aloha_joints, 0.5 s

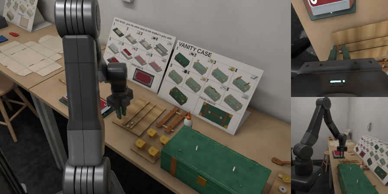R joints -63 36 103 0 42 134, 306 339 59, 0 0 -100, 95 32 0, 17. Torso joints 426. Base. Camera 8 -428 834, 37 68 -64, 88 -48 0
[-1.097, 0.620, 1.790, 0.004, 0.729, 2.336, 0.16, 0.426, 0.000, 0.000, 0.000]

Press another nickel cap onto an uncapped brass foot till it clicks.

[-1.032, 0.626, 1.858, -0.002, 0.660, 2.308, 0.16, 0.426, 0.000, 0.000, 0.000]
